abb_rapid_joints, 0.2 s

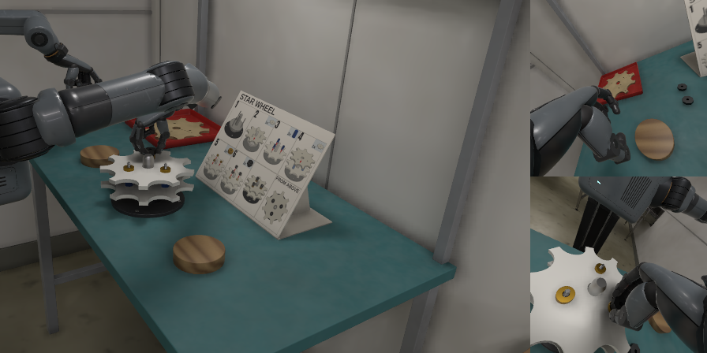R joints 100 32 -106 63 -29 88 62, 502 21 994, -1 -2 -100, -90 44 0, 23, tips 14 27 123, 25 62 123, 6 70 125, -14 43 57. L joints 106 124 -102 124 -93 55 -138, 464 338 1069, 5 -13 -99, -97 -25 -1, 21, tips 17 -21 107, 26 -72 109, 6 -44 75, -13 -41 66. Torso joints 636. Base. Camera -215 -1130 1539, 65 64 -41, 72 -68 9
T_ROB_R: MoveAbsJ [99.7,32.4,-106.1,62.9,-28.9,87.7,62.0], vmax, fine, tool0;
T_ROB_R: g_MoveTo 22.6;
T_ROB_R: Set_thumb [13.5,26.8,122.9];
T_ROB_R: Set_index [24.9,62.1,123.4];
T_ROB_R: Set_middle [5.6,69.6,124.5];
T_ROB_R: Set_ring [-13.6,42.9,56.6];
T_ROB_L: MoveAbsJ [106.5,123.9,-102.4,124.4,-92.9,55.3,-138.2], vmax, fine, tool0;
T_ROB_L: g_MoveTo 20.8;
T_ROB_L: Set_thumb [17.1,-20.7,107.2];
T_ROB_L: Set_index [26.3,-72.5,108.7];
T_ROB_L: Set_middle [5.6,-43.6,74.5];
T_ROB_L: Set_ring [-13.2,-40.6,66.2];
Set_torso [636.5];
Set_base [0.0,0.0,0.0];

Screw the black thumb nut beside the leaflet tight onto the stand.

T_ROB_R: MoveAbsJ [99.5,33.5,-105.9,64.3,-28.1,84.4,65.5], vmax, fine, tool0;
T_ROB_R: g_MoveTo 7.8;
T_ROB_R: Set_thumb [24.9,51.8,114.9];
T_ROB_R: Set_index [24.0,55.4,121.2];
T_ROB_R: Set_middle [5.6,53.9,119.3];
T_ROB_R: Set_ring [-13.4,42.8,56.6];
T_ROB_L: MoveAbsJ [106.4,123.7,-102.6,124.0,-92.7,55.0,-138.6], vmax, fine, tool0;
T_ROB_L: g_MoveTo 21.0;
T_ROB_L: Set_thumb [17.1,-20.0,107.4];
T_ROB_L: Set_index [26.5,-73.0,108.7];
T_ROB_L: Set_middle [5.6,-44.1,74.2];
T_ROB_L: Set_ring [-13.4,-40.7,65.6];
Set_base [0.1,0.0,0.0];
